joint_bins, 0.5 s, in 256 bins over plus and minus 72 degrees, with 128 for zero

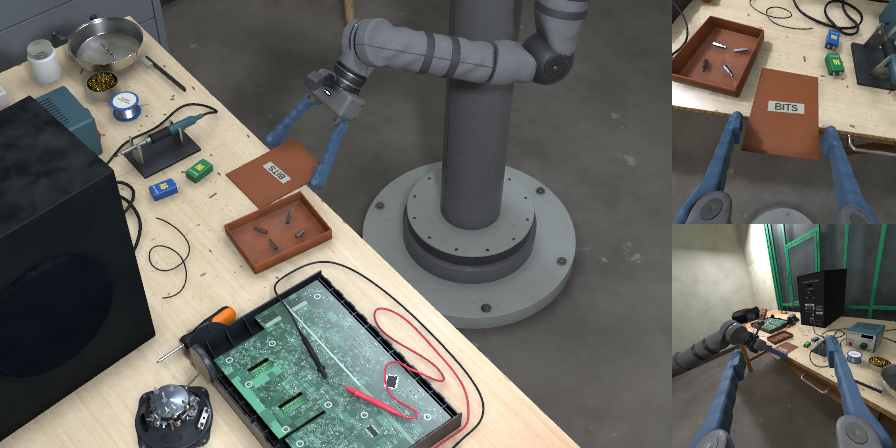R joints -40 34 23 138 119 -42 126, 377 -232 234, 71 71 -7, 71 -71 1, 124. L joints 14 9 -32 102 151 84 6, 594 85 8, 68 -7 -73, -10 -100 0, 124. Camera 1472 1245 1415, -43 -52 -74, -74 67 -4

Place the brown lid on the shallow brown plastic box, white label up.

128 128 128 128 128 128 128 255 128 128 128 129 128 130 127 191
